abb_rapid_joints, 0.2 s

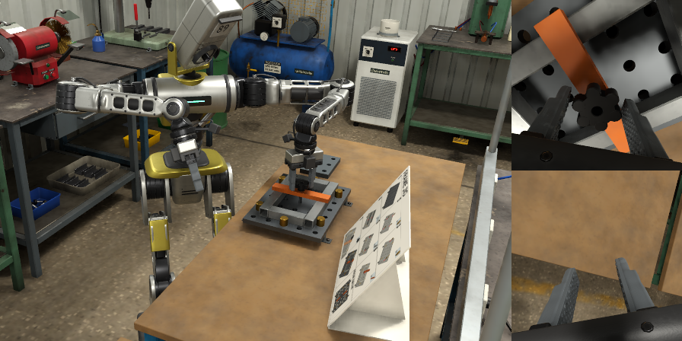R joints 112 31 -100 99 -92 68 -14, 522 -60 235, 43 20 -88, 90 -14 41, 42. L joints 99 80 -103 128 -91 86 56, 329 309 100, 0 -1 -100, -14 99 -1, 56. Torso joints 429. Base. Camera 1787 -296 915, -86 26 -44, 27 96 4
T_ROB_R: MoveAbsJ [111.6,30.7,-99.6,98.8,-91.6,68.0,-14.0], vmax, fine, tool0;
T_ROB_R: g_MoveTo 41.8;
T_ROB_L: MoveAbsJ [99.3,79.6,-103.0,128.1,-91.0,85.6,56.3], vmax, fine, tool0;
T_ROB_L: g_MoveTo 56.3;
Set_torso [428.6];
Set_base [0.0,0.0,0.0];

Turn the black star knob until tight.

T_ROB_L: MoveAbsJ [97.8,79.7,-101.4,128.2,-91.3,85.9,84.0], vmax, fine, tool0;
